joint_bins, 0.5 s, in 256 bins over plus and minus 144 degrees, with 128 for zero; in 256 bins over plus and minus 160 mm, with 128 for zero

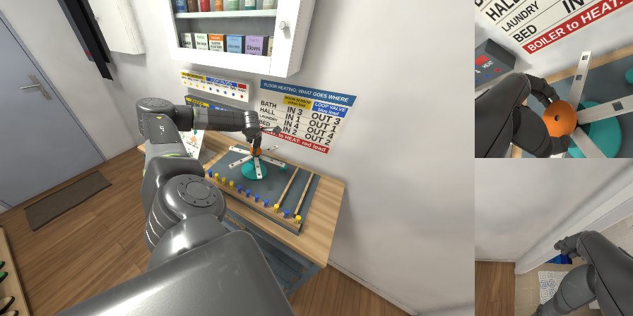R joints 126 23 -75 55 -99 101 -149, 540 -176 609, -1 0 -100, 100 0 -1, 96, tips 15 -12 123, 21 106 124, 4 106 125, -13 107 122, -28 104 102. L joints 61 97 -74 104 54 -59 72, 372 599 163, 1 -1 -100, -65 -76 0, 51, tips 15 -14 124, 24 -79 125, 6 -79 125, -10 -42 56, -22 -42 51. Torso joints 396. Base. Head 65 40. Camera 27 79 637, 32 69 -65, 90 -43 0

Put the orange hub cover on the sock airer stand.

128 128 128 128 128 128 128 255 128 128 128 128 128 128 128 128 128 128 128 128 128 128 128 127 127 127 128 127 129 129 96 128 128 128 128 128 128 128 128 128 128 128 128 128 128 128 128 128 128 128 128 128
